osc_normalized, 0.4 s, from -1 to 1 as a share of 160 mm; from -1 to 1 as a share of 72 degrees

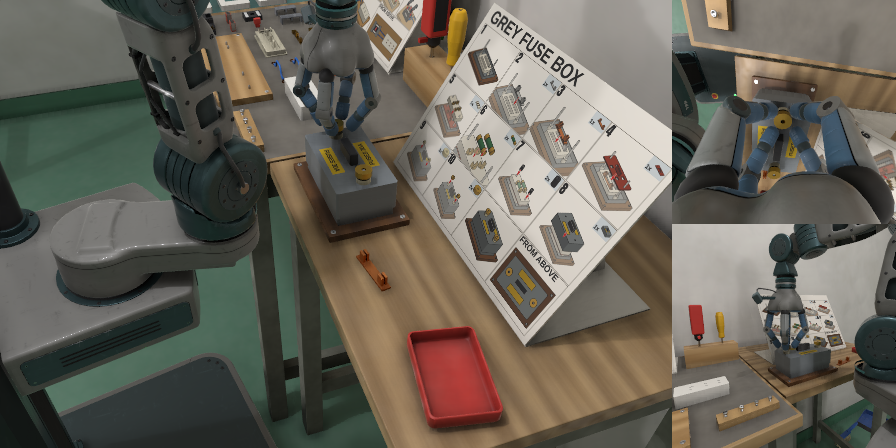R 450 18 109, 0 0 -100, 67 -74 0, 30, tips 0 -25 157, 24 0 158, 0 25 158, -24 0 157. Base. Camera 29 -737 633, 37 66 -65, 87 -49 0

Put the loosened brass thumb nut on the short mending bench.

[-0.001, 0.001, -0.016, 0.000, 0.001, -0.176, 0.62, 0.000, 0.000, 0.000, 0.000, 0.000, 0.000, 0.000, 0.000, 0.000, 0.000, 0.000, 0.000, 0.000, 0.000, 0.000]
